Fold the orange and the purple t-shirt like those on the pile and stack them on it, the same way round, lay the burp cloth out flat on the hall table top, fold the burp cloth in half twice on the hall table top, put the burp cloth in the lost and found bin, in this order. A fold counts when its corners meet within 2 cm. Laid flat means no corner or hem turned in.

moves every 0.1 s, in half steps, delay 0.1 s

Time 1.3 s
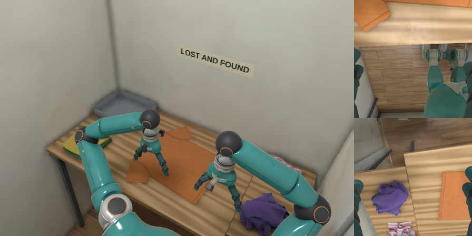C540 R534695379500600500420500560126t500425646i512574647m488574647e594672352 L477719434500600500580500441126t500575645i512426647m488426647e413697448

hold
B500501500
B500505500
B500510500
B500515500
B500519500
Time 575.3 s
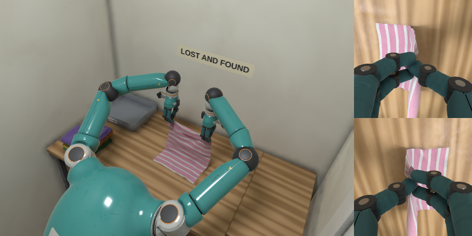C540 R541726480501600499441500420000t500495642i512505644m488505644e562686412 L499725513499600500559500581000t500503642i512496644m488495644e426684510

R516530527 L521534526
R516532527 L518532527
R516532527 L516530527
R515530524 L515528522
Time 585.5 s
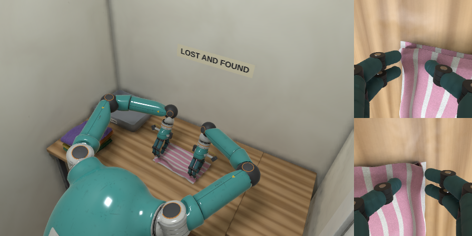C540 R527768464482595474444468424030t500476646i512523647m488523647e569708411 L484768496480595474556532577030t500524645i512477646m488477646e420704518

R499502498517500488500 L500502498517500488500
R497502497517500488500 L499504498517500488500
R499506498515500489500 L499506498515500487500
R499506498517500490500 L498508500515500489500
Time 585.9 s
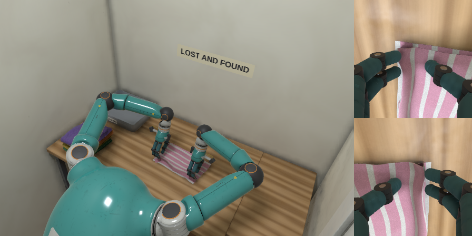C540 R527769464490598485442482421030t500476646i512523647m488523647e570705408 L484768496488598486558518580030t500524645i512477646m488477646e417702518

R499508498515500489500 L496510499515500489500
R499508498513500491500 L496508499514500491500
R499508498510500492500 L498506500510500492500
R500506498508500494500 L500506498508500494500
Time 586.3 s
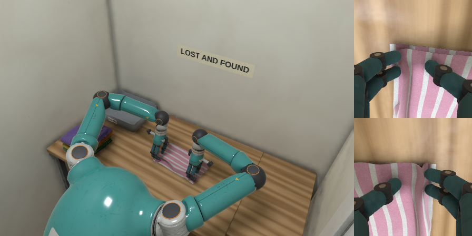C540 R527770464498600496441495420030t500476646i512523647m488523647e572704406 L484770496496600497559505581030t500524645i512477646m488477646e414701518

hold
hold
R502504500 L500502498e502496499
R502510500 L500506498e502496499
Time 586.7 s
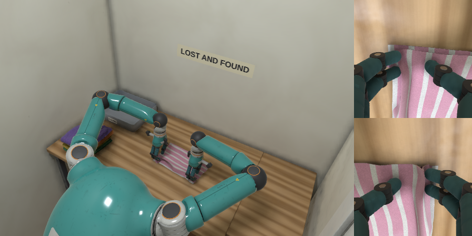C540 R527771464501600499441500419030t500476646i512523647m488523647e572704405 L484771496499600501559500581030t500524645i512477646m488477646e413701518

R500512500 L500508498
R498510500 L500506498
L498504500
hold
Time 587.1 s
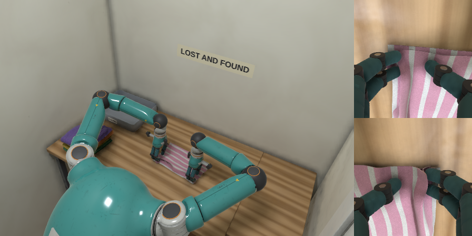C540 R527773464501600499441500419029t500476646i512523647m488523647e572705405 L484772496499600500559500581030t500524645i512477646m488477646e414701518

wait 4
Ri500501500
R500502500 L500502500
R500504500 L500504500i500499501
L500504500
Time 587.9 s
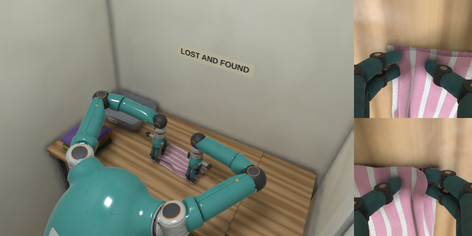C540 R527773464501600499441500419029t500476646i512523647m488523647e572705405 L484773496499600500559500581030t500524645i512477646m488477646e414701518

L500504500
L500504500
L500504500
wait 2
Ri500502500
Rm500501500
Lm500500501
hold
Rt500497500i500504501m500505501 Lt500503500i500496500m500498501
R501502502t500496500i500505501 L501504502
Rt500493500i500508501m500508501 L503504503t500505500i500493500m500495500
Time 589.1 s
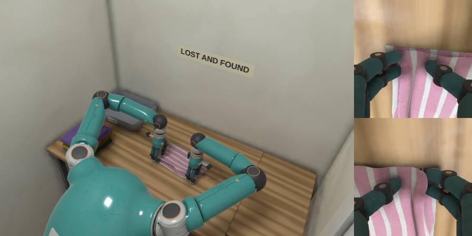C540 R527773464501600499441500419031t500476646i512524646m488523646e572706405 L484773496499600500559500581030t500524645i512477647m488477647e414701518

R501502502t500495500i500507501m500508501 L503506503t500505500i500494500m500494500
R503502503t500495500i500509500m500510500 L503506503t500507500i500492500m500493500
R501504502i500508500m500509500 L503504505m500493500
R501504502t500496500i500509500m500510500 L503504505t500507500i500491500m500491500
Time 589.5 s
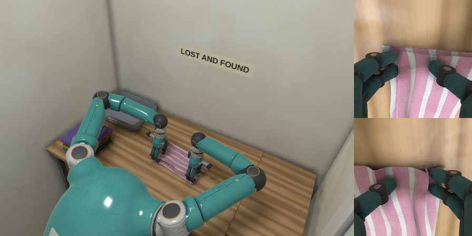C540 R528773464501600499441500419046t500469646i512532647m488532647e572706406 L485773497499600500559500581042t500530645i512471646m488472646e414701518

Ri500507500 L503504505t500506501m500492501
R502502500t500495500i500508500m500509500 Lt500507501i500492501m500492501
R501502502i500507500 L501502502i500493501m500493501
Rt500494500i500508500m500508500 L501504504t500506500i500492501m500492501
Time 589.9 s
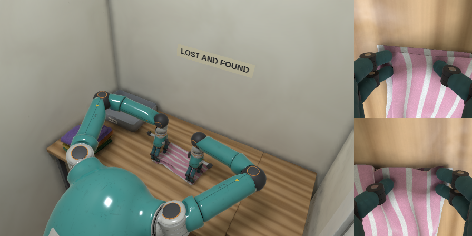C540 R528773465501600499441500419058t500464645i512539646m488540646e572706406 L485773497499600500559500581055t500536646i512464646m488466646e414701518

R501504502t500496500 L501504504i500494500m500493500
Ri500504500m500504500 Lt500501500i500497500m500497500
Rt500501500 L500504500t500491499i500507499m500507499
Rt500506499i500496500m500496500 Lt500479496i500516498m500516498
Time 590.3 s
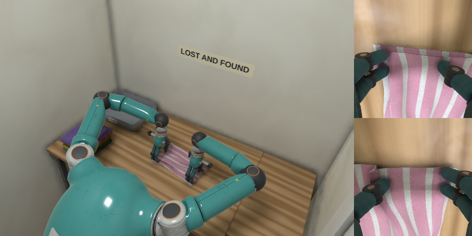C540 R528774465500600499441500419066t500461645i512544646m488544646e572706406 L485773498499600500559500581063t500540646i512460647m488461646e414702518

Rt500511499i500491500m500491500 Lt500470491i500524495m500524495
Rt500513498i500488500m500488500 Lt500476493i500521496m500521496
Rt500509499 Lt500489498i500512498m500513498
R501502502i500493500m500493500 Lt500501503i500503501m500504501
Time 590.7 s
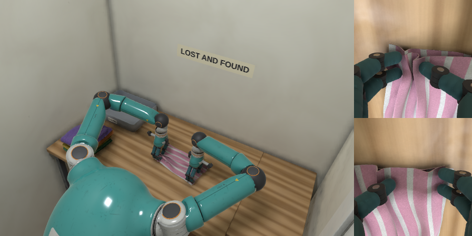C540 R528774465500600499441499419046t500473644i512536646m488536646e572706406 L485773498499600500559500581010t500511639i512483643m488484642e415702518

Ri500495500m500495500 Lt500504504i500499502m500500502
Rt500500501i500497500 Lt500504503i500499502m500499502
Lt500503502i500499502m500498502
Lt500503502i500499502
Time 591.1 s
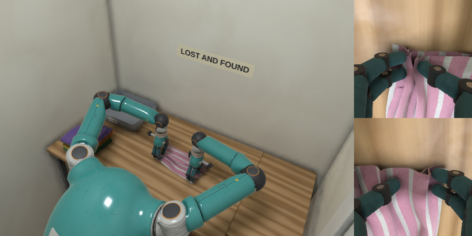C540 R528774465500600499441499419039t500475644i512531646m488531646e572706406 L485773498499600500559500581013t500514643i512484644m488485644e415702518

hold
Lt500502501i500499501m500499501
Rm500499500
Rt500499500
hold
Lt500501501i500498501
Lm500499501
hold
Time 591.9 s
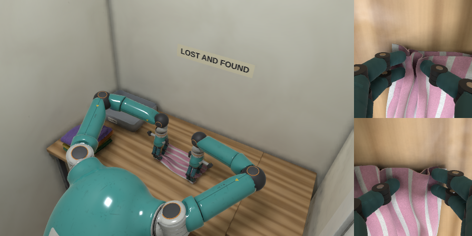C540 R528774465500600499441499419040t500474645i512531646m488531646e572706406 L485773498499600500559500581018t500518645i512483646m488484646e415702518

hold
Li500499500
R500498500 L500500500
R500492500 L502494500
R500482500502502500500 L502486500500502500500
R500474500t500492501i500502501m500502501 L500476502
R502468500t500486501i500509501m500509501 L499468504
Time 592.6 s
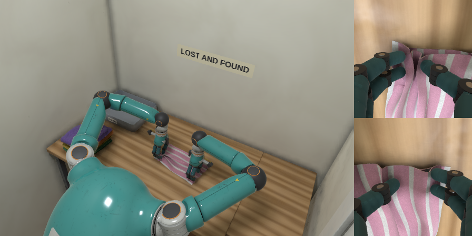C540 R528770465500600500440500420041t500472645i512531646m488531646e572704405 L486770498499600500560500580019t500518645i512482646m488483646e414700518

R505462505i500508500m500508500 L502464507500500498500t500504500i500496501m500496500
R509464513 L511468515t500512500i500488501m500487500
R518474521 L520474521t500517500i500483500m500482500
R524482528 L524482526t500514500m500486500
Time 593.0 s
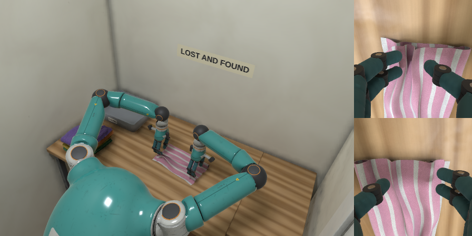C540 R530763467500600500440500420060t500461646i512538647m488538647e572702405 L487764501500600500560500580033t500526646i512475647m488476647e414698517

R526490529e493494511 L525488531i500492500
R528498529t500509500i500491500m500491500e493494511 L527496533t500495500i500504500m500505500
R529502532t500504500i500497500m500497500 L527500533m500506500
R527506531t500514497i500489498m500489498 L526504529
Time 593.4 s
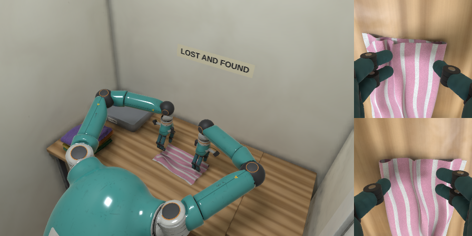C540 R537762474500600500440500420052t500465646i512534647m488534647e570701408 L494761508500600500560500580045t500531646i512469647m488470647e419699517

R522506528t500505500i500495500m500495500 L525506525500500500500t500498500
R515506522i500496500 L521506517
R510506517t500506499i500495500m500495500 L513506513i500501500
R508504510t500518494i500487497m500487497 L506504510
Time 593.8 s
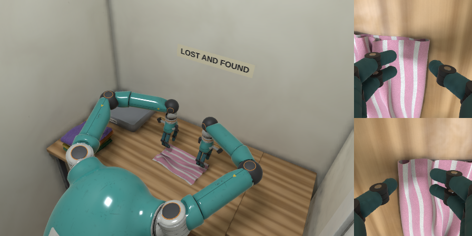C540 R541763479500600500440500420039t500472645i512528646m488528646e569703411 L498763512500600500560500580041t500529646i512471647m488471647e423700516

Rt500499500i500500501m500500501 L503502505
Rm500504501
hold
hold
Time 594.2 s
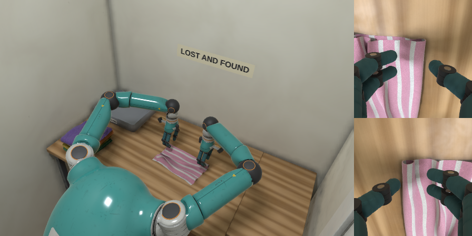C540 R541763480500600500440500420038t500473645i512527647m488527646e569703411 L499763513500600500560500580041t500529646i512472647m488471647e424700516

R500504500t500502500i500497499m500498500 L500504502t500499500i500501500m500501500
R500508500t500513497i500489497m500490498 L500508502t500491498i500507499m500507499
R501512502t500501500i500498500m500499500 L499514504t500496500i500503500m500503500
R503516505t500511497i500490498m500490498 L499518504t500492498i500506499m500506499
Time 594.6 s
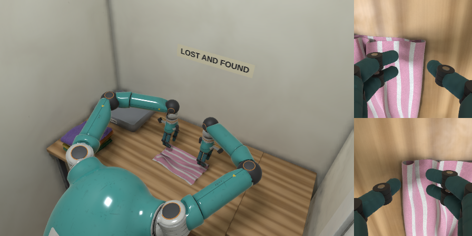C540 R541765480500600500440500420026t500479644i512521645m488522646e569704411 L498765514500600500560500580031t500524645i512476646m488475646e423701516

R503518505t500497502i500502501m500501501 L499518504t500483494i500514496m500514496
R501520502 L501520504t500497500i500502500m500503500
R501518502 L501520504t500507502i500496501m500497501
R501518502 L499518504i500493502m500493502
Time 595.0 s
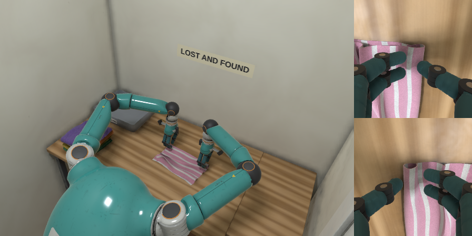C540 R542769481500600500440500420029t500477645i512523646m488523646e569706412 L498769514500600500560500580021t500518644i512480645m488481646e424703517

R502514500 L499512504
R502510500t500499500 L501508504t500502501
L501504502
hold
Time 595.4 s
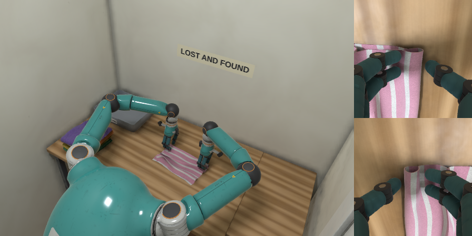C540 R542771481500600500440500420030t500476646i512523646m488523646e569707412 L499771515500600500560500580031t500525645i512477646m488477646e424705517

hold
R500504498 L500502500
R502506499t500505500i500497500m500496500 Lt500495500i500503500m500503500
R502506500i500496500m500495500 Li500504500m500504500
Ri500496500 Li500504500m500504500
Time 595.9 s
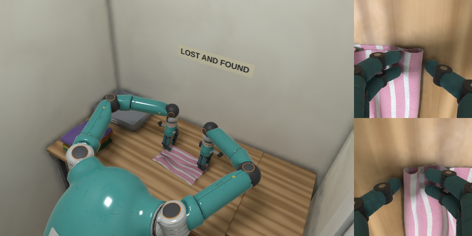C540 R542772481500600500440500420027t500478646i512522646m488521646e569708412 L499771515500600500560500580027t500522646i512478646m488478646e424705517

Rt500503499i500498500 Lt500497499i500502500m500502500
Rt500510497i500493498m500493498 Lt500490496i500506498m500507498
Rt500505500i500496500m500495500 Lt500495500i500504500m500504500
Rt500503501i500497501 Lm500503501
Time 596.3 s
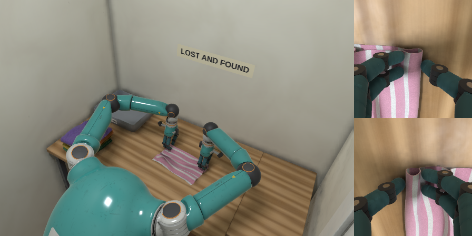C540 R542772481500600500440500420014t500485644i512516645m488516646e569708412 L499771515500600500560500580014t500515644i512483645m488483646e424705517

Ri500498501 Li500502501m500502501
Rt500507497i500495498m500495498 Lt500495498i500504499m500504499
Rt500518492i500487495m500486495 Lt500483493i500513496m500513495
Rt500524487i500481492m500481492 Lt500475487i500519492m500519492
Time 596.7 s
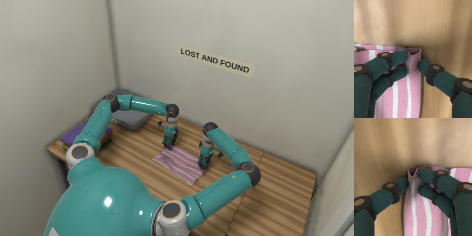C540 R542772481500600500440500420005t500490644i512512645m488511645e569708412 L499771515500600500560500580008t500511644i512487646m488487646e424705517

Rt500522487i500482491m500482491 Lt500477486i500519491m500519491
Rt500521487i500482492m500482491 Lt500480488i500517492m500518492
Rt500521487i500483492 Li500517492
hold
Rm500481491 Lt500479487i500517491m500518491
hold
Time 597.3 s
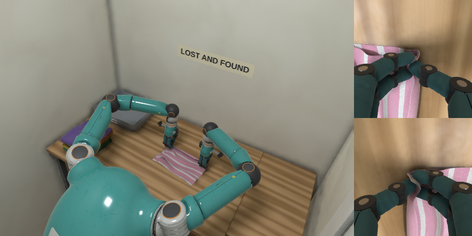C540 R542772481500600500440500420000t500496642i512507644m488507644e569708412 L499771515500600500560500580000t500503642i512493644m488493644e424705517

hold
R499490498 L500492498i500518491
R499480498 L500484498e497486497
R499468498502502500500i500482491e499478496 L499472498500502500500e495482497
R497460497 L497462495e495480497
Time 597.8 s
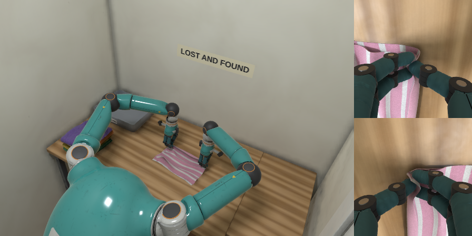C540 R542768481500600500440500420000t500496642i512507644m488507644e569706411 L498768515500600500560500580000t500503642i512494644m488493644e423703517

R495450497500502500500t500522486 L496452491500502500500e497474495
R493448494498502500500 L497448489500502500500
R494444490500504500500 L497444489500504500500
R491446486500508500500 L498444489500508500500
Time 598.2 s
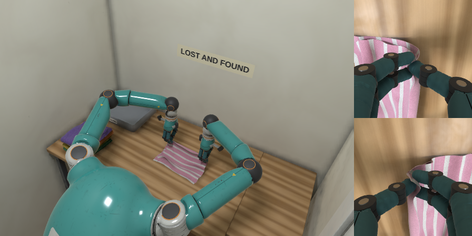C540 R541757479500600500438500422000t500496642i512507644m488507644e569700410 L498757513500600500562500579000t500503642i512494644m488493644e422697516

R490448483500508500500 L497448489500508500500
R486450482500506500500 L497448489500506500500
R487450478500508500500 L497450489500508500500
R486452474498508500500 L497450489500508502500
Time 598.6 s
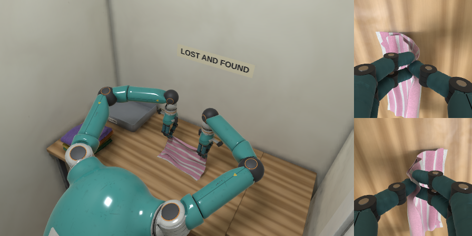C540 R538747476501600501434501425000t500496642i512507644m488507644e568696408 L497746511500600501566499575000t500503642i512494644m488493644e422693515

R484456473498508500500 L498454489500508502500m500519491
R483458469500510500500 L500456490500510500500
R483462469502516499500e499472477 L506464493500516498500
R483466469503524497500 L511468497503524495500
